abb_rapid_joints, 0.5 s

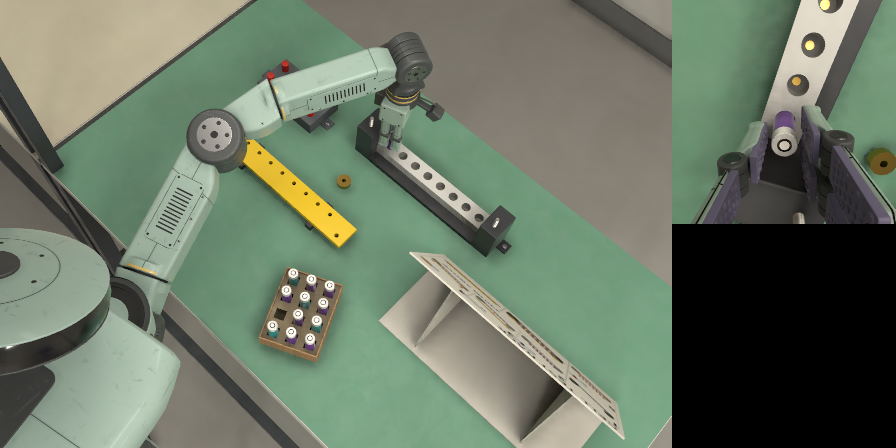R joints -13 106 95 52 74 96 44, 869 -155 76, 0 0 -100, -99 -12 0, 25. Torso joints 611. Base. Camera 86 -452 1367, 38 20 -90, 53 -85 3
MoveAbsJ [-13.0,105.9,95.0,52.2,74.4,96.1,43.6], vmax, fine, tool0;
g_MoveTo 25.4;
Set_torso [611.5];
Set_base [0.0,0.0,0.0];

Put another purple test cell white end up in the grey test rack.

MoveAbsJ [-18.5,111.8,89.4,63.3,70.5,100.1,46.6], vmax, fine, tool0;
